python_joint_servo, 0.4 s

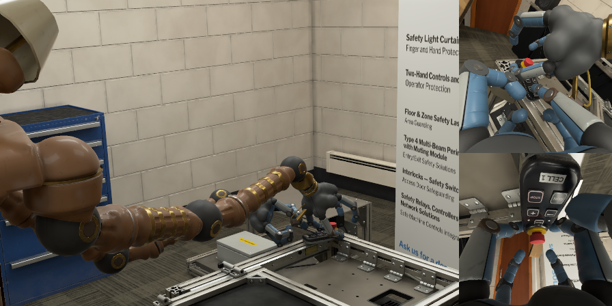R joints -18 68 15 34 -27 -63 -22, 1086 -67 829, 64 -9 -76, 66 57 49, 76, tips 0 -47 180, 50 1 179, 0 48 179, -48 0 179. L joints 0 42 -4 65 64 -60 109, 977 -6 831, 56 -79 -26, -1 -32 95, 14, tips 0 0 178, 35 0 132, 0 -34 132, -34 0 132. Torso joints 156. Camera -402 -1391 1553, 60 76 -23, 78 -63 -5
right.servo_j([-0.314, 1.193, 0.269, 0.599, -0.472, -1.091, -0.388])
right.gripper.move(0.076)
right.move_thumb(0.000, -0.047, 0.180)
right.move_index(0.050, 0.001, 0.179)
right.move_middle(0.000, 0.048, 0.179)
right.move_ring(-0.048, 0.000, 0.179)
left.servo_j([0.008, 0.730, -0.078, 1.142, 1.115, -1.039, 1.904])
left.gripper.move(0.014)
left.move_thumb(0.000, 0.000, 0.178)
left.move_index(0.035, 0.000, 0.132)
left.move_middle(0.000, -0.034, 0.132)
left.move_ring(-0.034, 0.000, 0.132)
torso.move(0.156)

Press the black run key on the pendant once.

right.servo_j([-0.318, 1.183, 0.269, 0.616, -0.471, -1.097, -0.390])
right.gripper.move(0.060)
right.move_thumb(0.000, -0.039, 0.176)
right.move_index(0.036, -0.002, 0.175)
right.move_middle(0.000, 0.038, 0.176)
right.move_ring(-0.038, 0.000, 0.176)
left.servo_j([0.003, 0.733, -0.077, 1.128, 1.117, -1.030, 1.896])
left.gripper.move(0.015)
left.move_thumb(0.000, -0.001, 0.178)
left.move_index(0.034, 0.000, 0.132)
left.move_middle(0.000, -0.034, 0.133)
